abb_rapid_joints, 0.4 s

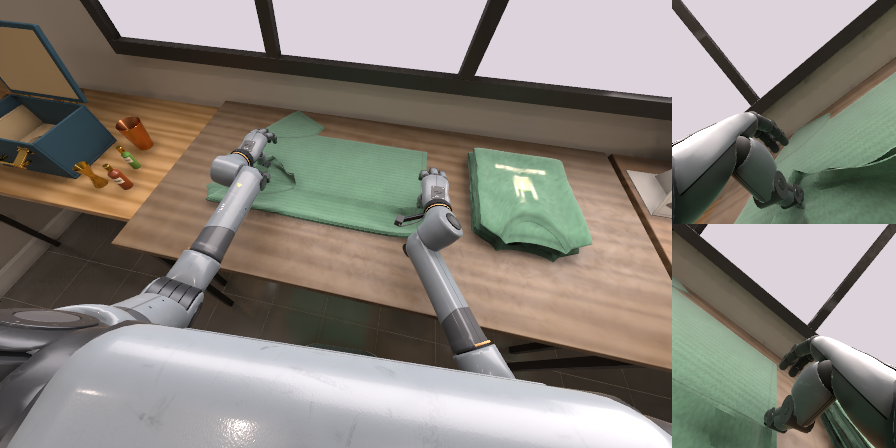R joints -1 13 -22 94 -44 -31 60, 622 -182 48, 57 -4 -82, 82 -6 57, 60, tips 17 8 123, 27 85 125, 6 85 124, -16 85 121. L joints 16 22 -8 77 15 -18 9, 723 319 48, 57 -4 -82, -82 6 -57, 60, tips 17 -9 123, 27 -85 124, 6 -85 125, -16 -85 121. Torso joints 674. Base. Head 8 58. Camera 118 10 615, 53 7 -85, 14 -99 0
T_ROB_R: MoveAbsJ [-0.7,12.5,-22.0,94.3,-43.9,-31.2,59.9], vmax, fine, tool0;
T_ROB_R: g_MoveTo 60.0;
T_ROB_R: Set_thumb [16.9,8.3,123.3];
T_ROB_R: Set_index [27.0,84.7,124.7];
T_ROB_R: Set_middle [5.6,84.9,124.5];
T_ROB_R: Set_ring [-16.0,85.0,120.8];
T_ROB_L: MoveAbsJ [15.5,21.5,-7.9,77.3,14.6,-18.4,9.4], vmax, fine, tool0;
T_ROB_L: g_MoveTo 60.1;
T_ROB_L: Set_thumb [16.7,-8.6,123.5];
T_ROB_L: Set_index [27.1,-85.0,124.2];
T_ROB_L: Set_middle [5.6,-85.3,124.7];
T_ROB_L: Set_ring [-16.0,-85.1,120.8];
Set_torso [674.5];
Set_base [0.0,0.0,0.0];
Set_head [7.9,57.9];

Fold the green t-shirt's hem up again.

T_ROB_R: MoveAbsJ [2.3,12.2,-21.5,91.4,-42.9,-30.9,59.7], vmax, fine, tool0;
T_ROB_R: g_MoveTo 60.1;
T_ROB_R: Set_thumb [17.0,8.1,123.3];
T_ROB_R: Set_index [26.9,84.8,124.7];
T_ROB_R: Set_middle [5.6,85.0,124.5];
T_ROB_R: Set_ring [-15.9,85.2,120.8];
T_ROB_L: MoveAbsJ [24.2,22.1,-9.7,65.5,18.0,-15.0,8.1], vmax, fine, tool0;
T_ROB_L: g_MoveTo 59.9;
T_ROB_L: Set_thumb [16.8,-8.5,123.5];
T_ROB_L: Set_index [26.9,-85.2,124.2];
T_ROB_L: Set_middle [5.6,-84.8,124.6];
T_ROB_L: Set_ring [-15.9,-84.8,120.8];
Set_head [7.7,57.9];
